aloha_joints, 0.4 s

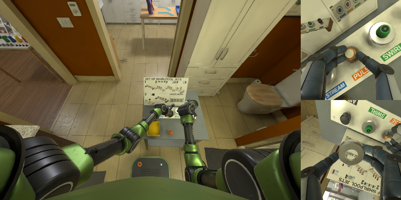R joints -1 -8 108 -49 -58 -94, 552 -296 232, 52 -8 -85, -36 89 -30, 48, tips 0 -33 144, 12 33 146, -12 32 146. L joints -35 23 50 41 -52 51, 568 -171 92, 56 -22 -80, -61 -76 -21, 18, tips 0 18 146, 12 -17 147, -12 -17 147. Torso joints 833. Base. Camera 103 -1 1005, 54 1 -84, 1 -100 0
[-0.618, 0.400, 0.870, 0.715, -0.907, 0.884, 0.14, 0.000, 0.018, 0.146, 0.012, -0.017, 0.147, -0.012, -0.017, 0.147, -0.018, -0.141, 1.890, -0.854, -1.016, -1.646, 0.38, 0.000, -0.033, 0.144, 0.012, 0.033, 0.146, -0.012, 0.032, 0.146, 0.833, 0.000, 0.000, 0.000]

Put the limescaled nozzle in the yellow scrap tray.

[-0.618, 0.399, 0.873, 0.714, -0.909, 0.885, 0.00, 0.000, -0.002, 0.135, 0.012, -0.001, 0.140, -0.012, -0.001, 0.140, -0.018, -0.140, 1.890, -0.854, -1.017, -1.646, 0.26, 0.000, -0.001, 0.133, 0.012, 0.007, 0.139, -0.012, 0.007, 0.139, 0.833, 0.000, 0.000, 0.000]
